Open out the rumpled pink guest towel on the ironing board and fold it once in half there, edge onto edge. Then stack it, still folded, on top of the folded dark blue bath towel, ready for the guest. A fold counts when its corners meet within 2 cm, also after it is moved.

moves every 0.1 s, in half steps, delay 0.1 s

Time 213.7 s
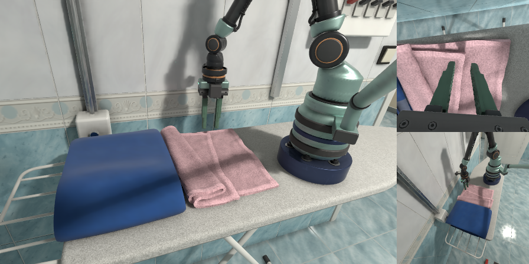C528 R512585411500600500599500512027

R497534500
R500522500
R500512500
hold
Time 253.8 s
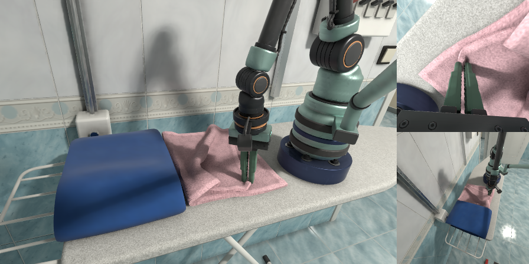C528 R534588358514599506408510539004

R504444504503496492500
R510438504504496490500
R517438506504496490500
R524450507504494490500
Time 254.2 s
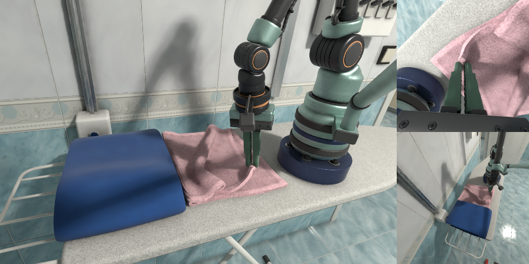C528 R535575359519598509408515537004

R533466510506494486500
R542496511508492480500
R548524511510488476500
R542536508510488479500
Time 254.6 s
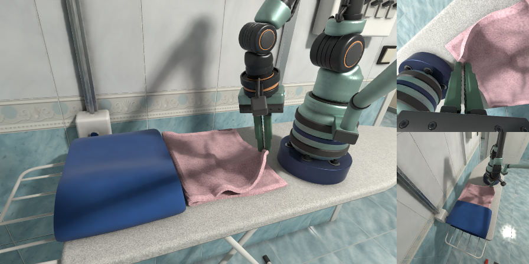C528 R542570361528595514408522534004

R528534506506492486500
R520536506503494492500
R514536503501496496500
R508530503500498497500
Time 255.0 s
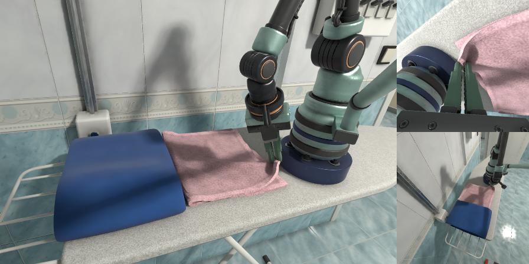C528 R549579363538590522409531528004

R504524501
R500514500500500500500
hold
hold
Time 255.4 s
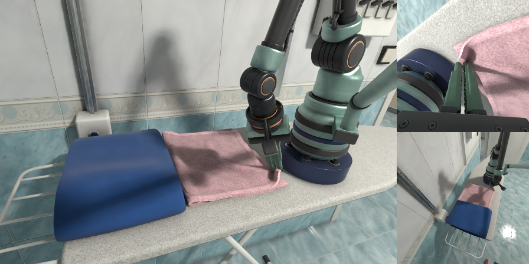C528 R550583363538590522409532528004

R500500500
hold
R501506501
R503514503500498500500
R503518503
